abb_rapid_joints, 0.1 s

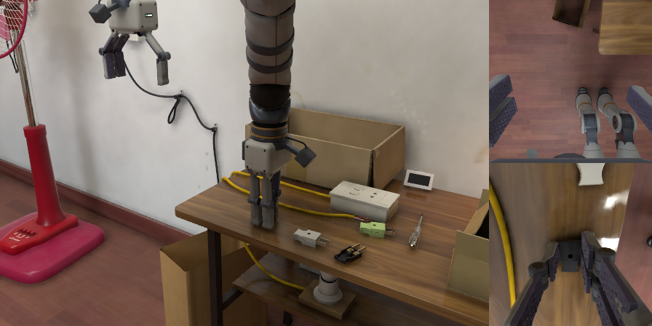R joints 121 -8 17 58 -27 -38 -61, 510 -89 521, 0 0 -100, -100 -3 0, 24. L joints 164 5 13 96 -18 -43 20, 468 180 742, 0 0 -100, 0 -100 0, 120. Torso joints 337. Camera -112 -482 910, 76 54 -37, 58 -81 0
T_ROB_R: MoveAbsJ [120.6,-7.6,16.9,58.1,-27.2,-38.1,-61.3], vmax, fine, tool0;
T_ROB_R: g_MoveTo 24.3;
T_ROB_L: MoveAbsJ [164.1,5.2,12.8,96.4,-18.4,-42.8,19.6], vmax, fine, tool0;
T_ROB_L: g_MoveTo 120.0;
Set_torso [337.2];

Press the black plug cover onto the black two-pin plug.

T_ROB_R: MoveAbsJ [124.7,-5.4,17.8,63.3,-28.5,-37.5,-65.4], vmax, fine, tool0;
T_ROB_R: g_MoveTo 0.9;
